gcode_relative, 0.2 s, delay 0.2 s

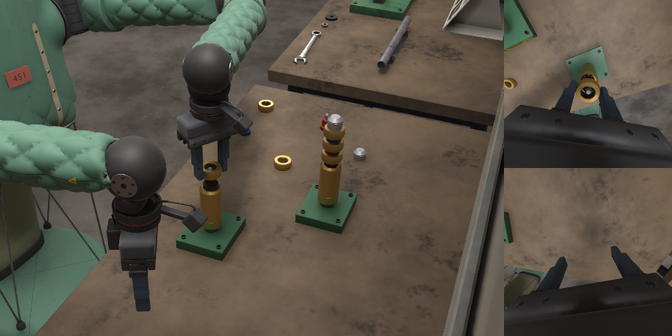R 891 -501 172, 0 0 -100, 56 -83 0, 82. L 811 -191 168, 0 0 -100, -44 -90 0, 42. Camera 1404 -1092 914, -40 72 -57, 87 50 2

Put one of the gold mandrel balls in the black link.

T1 G91 G1 X-0.3 Y0.0 Z0.3
T2 G91 G1 X0.0 Y-0.1 Z-6.6 A0.0 B0.0 C0.0 S31.9
